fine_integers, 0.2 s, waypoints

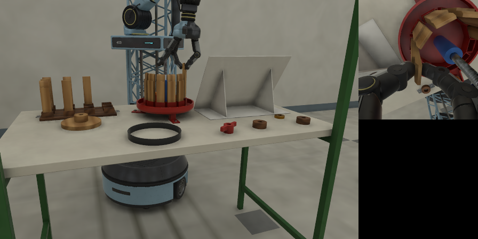R 458 490 968, 2 -7 -100, 25 -97 7, 3, tips 0 -15 175, 30 103 174, 0 11 178, -30 100 175. Base. Camera 1554 971 1063, -87 -40 -28, -42 91 2
45828,48999,96778,30447,3899,156,335,0,-1527,17530,3034,10277,17353,0,1137,17769,-3034,9978,17473,0,0,0

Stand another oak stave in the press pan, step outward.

45872,49008,95834,30417,3886,152,0,0,-554,17076,3034,10799,16993,0,-503,17021,-3034,9952,17487,-7,5,3
